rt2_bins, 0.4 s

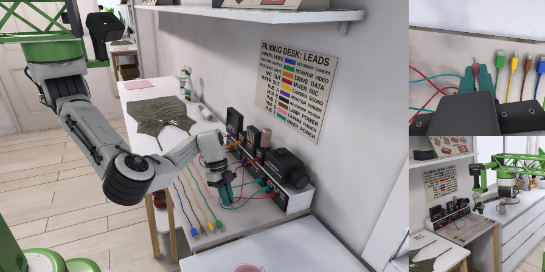R 770 -227 878, 13 -40 -91, -95 -30 0, 11. Base. Camera 473 -799 1492, 30 82 -48, 94 -35 -1

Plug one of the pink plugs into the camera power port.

0 140 136 140 128 128 177 255 128 128 128
